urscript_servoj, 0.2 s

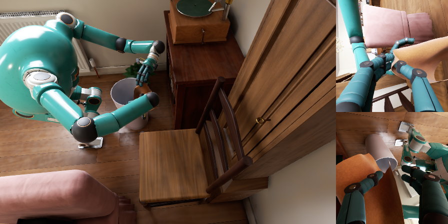R joints 113 80 -83 95 133 -80 -157, 483 -198 656, -42 47 -78, -91 -25 33, 40, tips 0 -29 145, 12 29 147, -12 29 147. L joints 98 20 -23 67 107 -89 -65, 524 -143 770, -48 -82 -32, 17 27 -95, 0, tips 0 7 146, 12 -3 146, -12 -4 148. Torso joints 194. Camera 601 -812 1502, 6 55 -84, 100 -10 0
servoj([1.9744, 1.3959, -1.4446, 1.6507, 2.3199, -1.3886, -2.7468]) # right
rq_move(173) # right
set_thumb([0.000, -0.029, 0.145]) # right
set_index([0.012, 0.029, 0.147]) # right
set_middle([-0.012, 0.029, 0.147]) # right
servoj([1.7107, 0.3475, -0.4099, 1.1725, 1.8677, -1.5467, -1.1264]) # left
rq_move(255) # left
set_thumb([0.000, 0.007, 0.146]) # left
set_index([0.012, -0.003, 0.146]) # left
set_middle([-0.012, -0.004, 0.148]) # left
set_torso([0.194])

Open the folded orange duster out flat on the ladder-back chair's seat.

servoj([1.9461, 1.3887, -1.4465, 1.6859, 2.3006, -1.3422, -2.7336]) # right
rq_move(180) # right
set_thumb([0.000, -0.026, 0.145]) # right
set_index([0.012, 0.027, 0.147]) # right
set_middle([-0.012, 0.027, 0.147]) # right
set_thumb([0.000, -0.019, 0.131]) # left
set_index([0.012, 0.015, 0.136]) # left
set_middle([-0.012, 0.019, 0.135]) # left
